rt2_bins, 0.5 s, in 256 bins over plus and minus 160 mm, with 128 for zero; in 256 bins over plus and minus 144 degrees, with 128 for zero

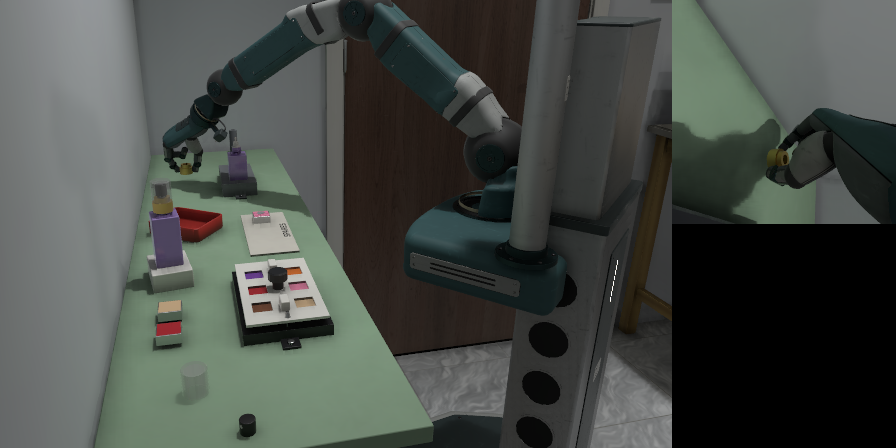R 769 92 840, 25 -33 -91, 80 60 0, 14, tips 15 27 125, 15 67 126, 6 44 74. Camera -290 989 1218, 54 -76 -36, -82 -57 0

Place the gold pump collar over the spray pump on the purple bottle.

0 71 116 198 128 128 128 255 128 130 127 128 126 127 128 128 125
